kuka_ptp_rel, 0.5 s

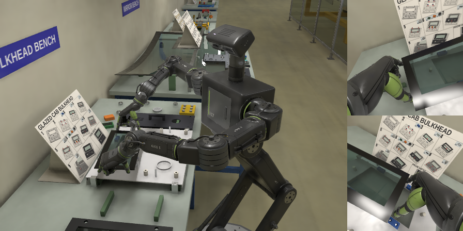R joints 75 97 -85 136 52 -53 85, 388 -340 109, 14 31 -94, 90 -43 -1, 65, tips 15 -10 124, 15 97 126, 7 43 74, -10 41 66, -21 40 59. L joints 91 22 -98 86 77 -43 51, 551 -51 109, -14 -30 -94, -90 43 0, 67, tips 8 8 123, 15 -106 124, 6 -43 74, -10 -40 66, -22 -39 60. Torso joints 429. Base. Camera 819 992 846, -41 -80 -43, -89 46 -1

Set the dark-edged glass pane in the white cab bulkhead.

R: PTP_REL {A1 0.01, A2 0.07, A3 0.01, A4 0.11, A5 -0.03, A6 -0.03, A7 0.04}
R: GRIP(61.7)
L: PTP_REL {A1 0.03, A2 0.07, A3 0.00, A4 0.15, A5 -0.08, A6 -0.01, A7 0.11}
L: GRIP(65.9)
L: SET_index({index_x -0.3, index_y 1.2, index_z -0.3})
SET_base({forward -0.1, left -0.2, turn_left -0.97})
